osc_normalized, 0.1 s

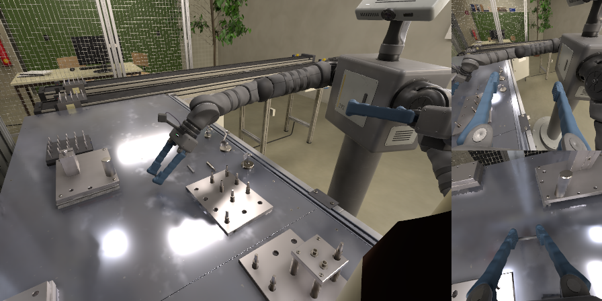R 807 129 56, 66 30 -69, 41 -91 -1, 42. L 276 304 301, 13 -97 -21, -98 -9 -19, 124. Camera 677 728 484, -13 -85 -51, -99 15 0

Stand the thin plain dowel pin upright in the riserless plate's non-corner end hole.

[-0.026, 0.003, 0.037, 0.072, 0.053, 0.016, 0.47, 0.059, -0.021, 0.019, 0.004, 0.028, 0.042, -1.00]
